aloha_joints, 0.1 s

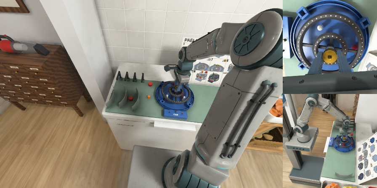R joints 20 23 26 112 -13 47 -90, 514 9 110, 0 0 -100, 97 23 0, 30. Torso joints 505. Base. Camera -2 160 660, 62 8 -78, 13 -99 0
[0.351, 0.401, 0.449, 1.958, -0.229, 0.829, -1.578, 0.28, 0.505, 0.000, 0.000, 0.000]

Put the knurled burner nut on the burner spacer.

[0.347, 0.410, 0.445, 1.965, -0.235, 0.813, -1.573, 0.00, 0.505, 0.000, 0.000, 0.000]
